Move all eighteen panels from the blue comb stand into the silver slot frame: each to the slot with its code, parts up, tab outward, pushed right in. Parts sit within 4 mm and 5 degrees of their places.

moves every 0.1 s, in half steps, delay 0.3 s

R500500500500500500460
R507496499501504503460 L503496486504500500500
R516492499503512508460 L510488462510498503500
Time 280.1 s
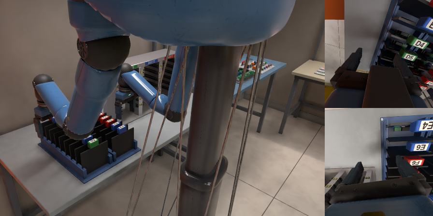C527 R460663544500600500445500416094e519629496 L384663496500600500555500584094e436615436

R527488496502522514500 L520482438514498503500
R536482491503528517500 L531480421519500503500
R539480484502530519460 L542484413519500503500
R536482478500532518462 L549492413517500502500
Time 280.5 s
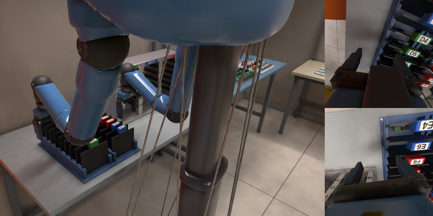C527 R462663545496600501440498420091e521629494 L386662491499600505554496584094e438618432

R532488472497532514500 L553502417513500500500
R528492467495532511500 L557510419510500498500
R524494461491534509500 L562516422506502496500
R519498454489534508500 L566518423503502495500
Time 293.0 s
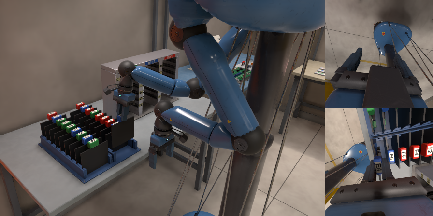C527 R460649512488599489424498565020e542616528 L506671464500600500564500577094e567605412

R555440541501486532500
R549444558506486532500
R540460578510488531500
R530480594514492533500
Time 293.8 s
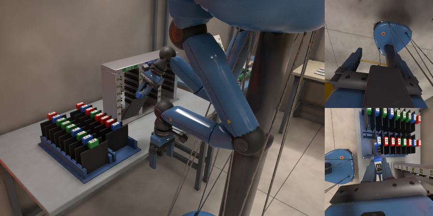C527 R479631534446583488424458550020e573628536 L506671464500600500564500577094e567605412

R532534582520502533500
R535536572520502533500
R538536565520504533500
R540534559519506530500
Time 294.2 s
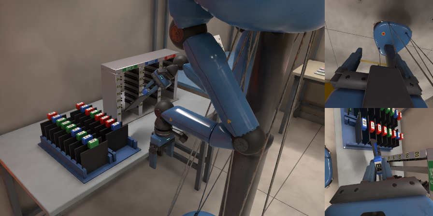C527 R484636553429571497436437544020e594629533 L506671464500600500564500577094e567605412

R544532554520508528500
R547532553521512529500
R547532553522516527500
R547532553520518522500
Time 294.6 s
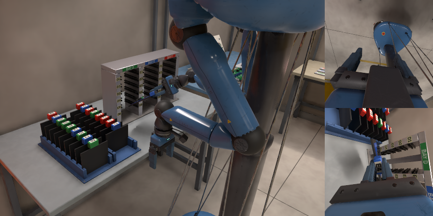C527 R492643567414551507454418535020e610626522 L506671464500600500564500577094e567605412

R541532551519518518500
R536530547518518515500
R533526544518518515500
R529520543518516515500
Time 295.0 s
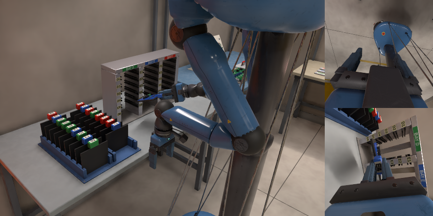C527 R503651581407528525477405523020e614623511 L506671464500600500564500577094e567605412

R528516546519516513500
R528510546519518513500
R526506541517518511500
R522504533514516507500
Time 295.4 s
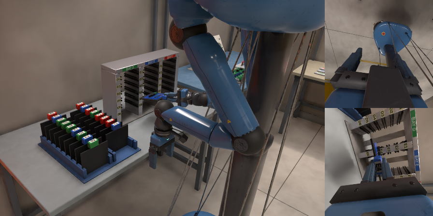C527 R510656591409513540491401512020e611623508 L506671464500600500564500577094e567605412

R516502525509512505500
R511500517505508504500
R506498506
R502498501502502501500
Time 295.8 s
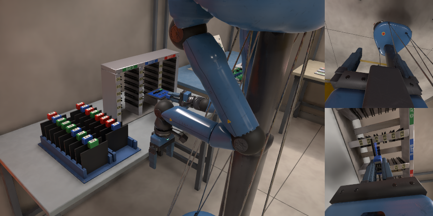C527 R515658599414502552499400502020e607624509 L506671464500600500564500577094e567605412

R500498500
hold
hold
R487498512501500503500
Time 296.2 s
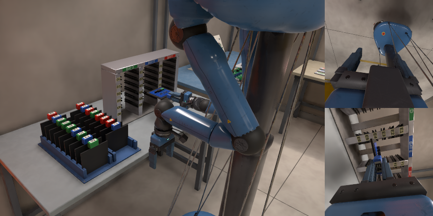C527 R517658601416500554500400500020e607624509 L506671464500600500564500577094e567605412

R475498523
R474500525
R475500523
R459500536
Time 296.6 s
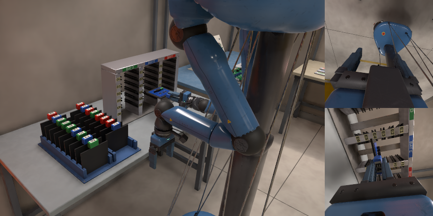C527 R515658603416499554501400500020e606625510 L506671464500600500564500577094e567605412

R440498555
R426498564
R425498566
R438498554
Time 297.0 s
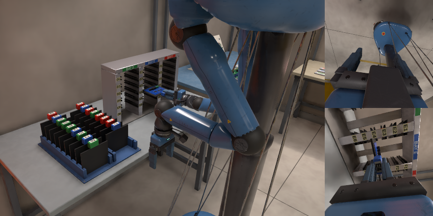C527 R508658608416499554501400500020e602627518 L506671464500600500564500577094e567605412

R459498538
R477498522
R488498509500500500515
R497498501500500500512
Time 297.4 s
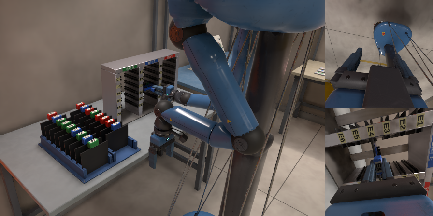C527 R491658623416499554501400500020e590629533 L506671464500600500564500577094e567605412

hold
hold
hold
hold
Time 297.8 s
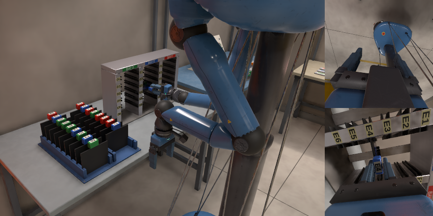C527 R489658625416499554501400500033e587629537 L506671463500600500564500577094e567605412

hold
hold
hold
hold
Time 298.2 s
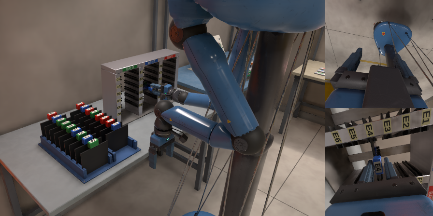C527 R489658625416499554501400500032e587629537 L506671464500600500564500577094e567605412

hold
R523500478
R543502458
R532512446491492495500
R508520443484484492500
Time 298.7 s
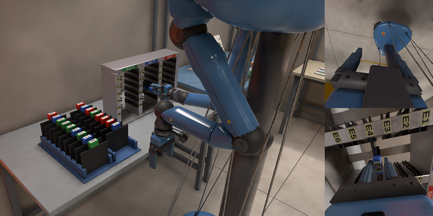C527 R489658625416499554501400500032e587629537 L506671464500600500564500577094e567605412

R492522446480482491500
R483522447479482488500
R472518449479480486500
R463510450480480484500
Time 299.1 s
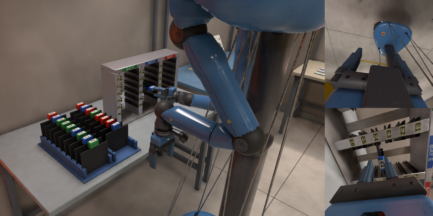C527 R495661614413506549497400506032e594629529 L506671463500600500564500577094e567605412

R455504448480480484500
R449504447479480482500
R445504446478482479500
R443504445477484477500
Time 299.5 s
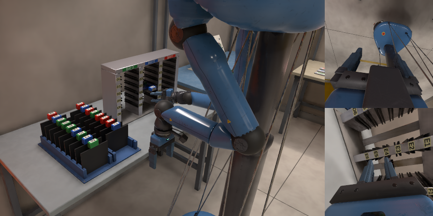C527 R489665603408522534484403520032e596629527 L506671464500600500564500577094e567605412

R446504442475488476500
R452506440475492476500
R460504439475494474500
R466500436475496474500
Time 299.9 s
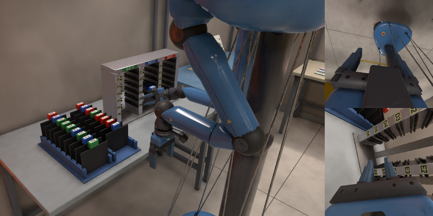C527 R477665590410540517467411532032e593629532 L506671464500600500564500577094e567605412

R467496433478496473500
R465490432479496471500
R463480431481496470500
R462474429484498469500
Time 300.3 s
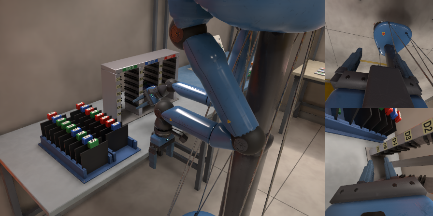C527 R468666577419559504449427545032e586629536 L506671464500600500564500577094e567605412

R462468429486500467500
R465466428489502466500
R467466426491504467500
R470472423493506466500
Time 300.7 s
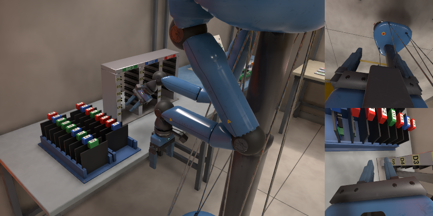C527 R460663561435575493433447553032e574628540 L506671464500600500564500577094e567605412

R475480421495508466500
R480490420495508466500
R489504419495508466500
R495514420497508467500
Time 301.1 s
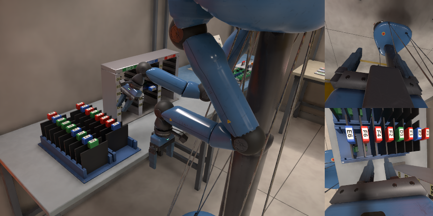C527 R453656544456589490425470558032e556623540 L506671464500600500564500577094e567605412

R501518432499506472500
R506516449499504478500
R505512468498502487500
R504506484
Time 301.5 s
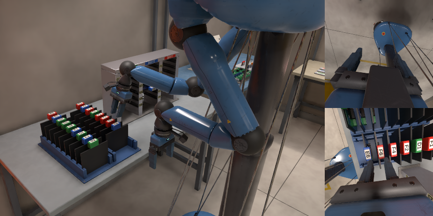C527 R450656529477597489423488563032e541616534 L506671464500600500564500577094e567605412

R502500494
R501500498500500500500
R500500500
hold
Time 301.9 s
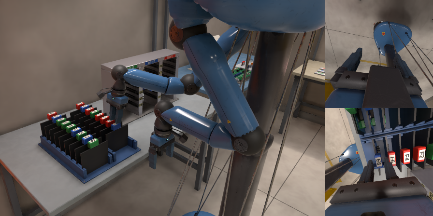C527 R451659519490599490424499565032e536612531 L506671463500600500564500577094e567605412

R500504500
R500524500498502499500
R503542499
R501538498
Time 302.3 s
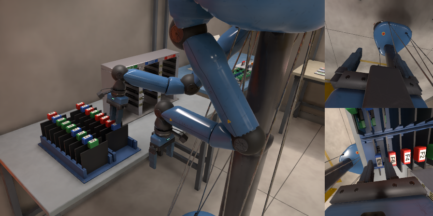C527 R451659518490599490424499565032e536612531 L506671464500600500564500577094e567605412

R500522500500500500469
R500510500
R500504500
hold
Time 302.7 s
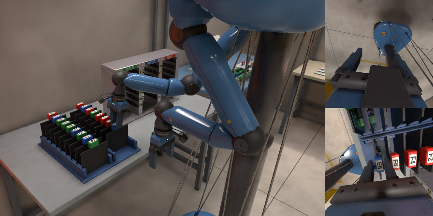C527 R452665518491599489425500566032e537613531 L506671464500600500564500577094e567605412

R500500500
hold
hold
hold
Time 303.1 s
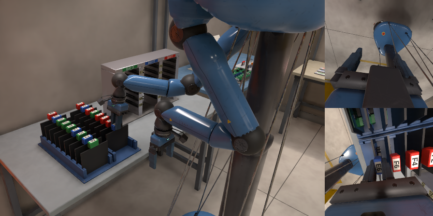C527 R451667518491599489425500566020e537613531 L506671464500600500564500577094e567605412

hold
R500474500
R500444500
R500416500
R504406499501498503500
R521426501505494510500
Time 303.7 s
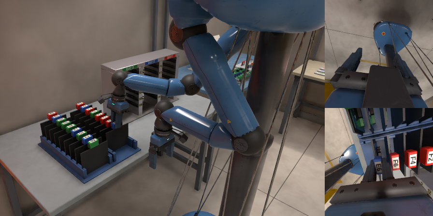C527 R451664518491599489425500566020e537613531 L506671464500600500564500577094e567605412

R541452504505492521500
R561464507507490528500
R573466509507490532500
R581472512507492534500
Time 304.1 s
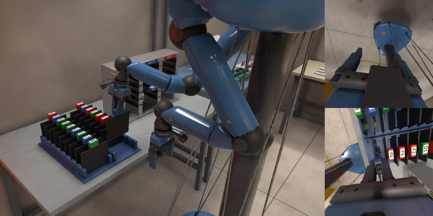C527 R454647518485598491423494564020e537613530 L506671464500600500564500577094e567605412

R580480519507494534500
R576492525507494534500
R571502534507494534500
R563510542507494534500
